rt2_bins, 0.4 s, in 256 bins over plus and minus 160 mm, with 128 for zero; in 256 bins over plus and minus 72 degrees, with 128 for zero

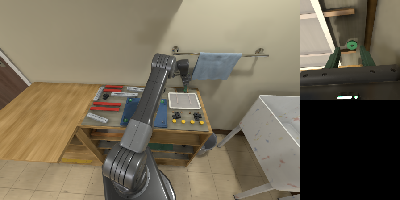R 520 -599 824, -11 -23 -97, 91 -42 0, 46. Base. Camera -93 -33 1486, 65 -25 -72, -37 -93 0

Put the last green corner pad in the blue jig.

0 126 126 117 128 128 128 148 128 128 128
